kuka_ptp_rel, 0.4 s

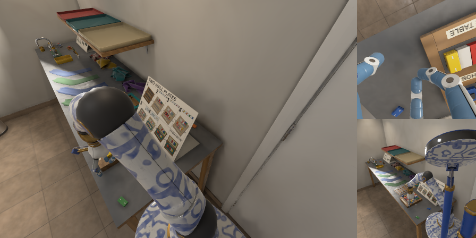R joints -21 30 -9 105 7 44 62, 502 115 93, 2 1 -100, 61 -79 0, 40, tips 0 -64 146, 9 5 147, -8 5 147. Torso joints 476. Base. Head -39 45. Camera 4 100 743, 55 -44 -70, -63 -78 0

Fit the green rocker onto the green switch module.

PTP_REL {A1 0.55, A2 -3.24, A3 3.74, A4 6.36, A5 -3.14, A6 -3.46, A7 -11.44}
GRIP(39.9)
